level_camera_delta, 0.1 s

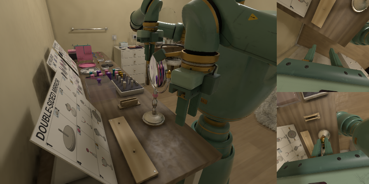R 53 162 678, 0 100 0, 91 0 42, 12. L 120 205 283, 0 100 1, 74 0 68, 45. Camera 459, 1 45 89, 100 -2 0

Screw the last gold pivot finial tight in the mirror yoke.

R500500500500552500488 L500500500
